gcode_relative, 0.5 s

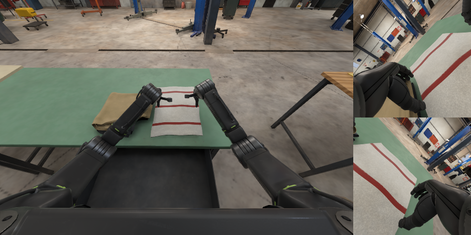R 649 -116 889, 6 -4 -100, 100 1 6, 61, tips 12 2 105, 18 76 105, 4 76 105, -11 76 102, -23 78 91. L 639 105 903, 18 7 -98, -98 -1 -18, 61, tips 13 -2 104, 17 -76 105, 3 -76 105, -11 -77 102, -23 -78 91. Base. Head 0 52. Camera 130 0 1384, 62 0 -79, 0 -100 0

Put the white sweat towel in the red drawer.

T1 G91 G1 X6.7 Y-0.3 Z-26.0 A-1.2 B2.3 C0.6 S61.3
T2 G91 G1 X8.0 Y-0.1 Z-34.9 A0.0 B6.4 C0.9 S61.5
